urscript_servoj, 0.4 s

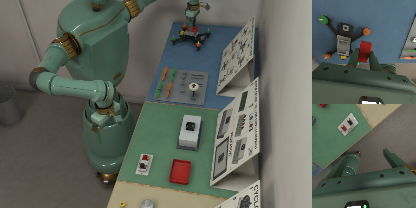R joints 121 57 -105 75 -120 119 157, 539 -435 1067, 0 0 -100, 0 -100 0, 110. L joints 130 102 -108 116 138 -131 73, 328 507 1008, 0 0 -100, 18 -98 0, 30. Torso joints 295. Base. Camera 1234 -983 2006, -46 56 -68, 80 60 -4
servoj([2.1145, 1.0021, -1.8408, 1.3107, -2.0869, 2.0706, 2.7323]) # right
rq_move(0) # right
servoj([2.2750, 1.7773, -1.8870, 2.0243, 2.4029, -2.2817, 1.2759]) # left
rq_move(185) # left
set_torso([0.295])
set_base([0.000, 0.000, 0.0000])

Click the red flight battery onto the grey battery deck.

servoj([2.1137, 1.0013, -1.8409, 1.3101, -2.0873, 2.0700, 2.7328]) # right
servoj([2.2853, 1.9445, -1.8238, 1.9217, 2.3945, -2.4163, 1.0683]) # left
rq_move(255) # left
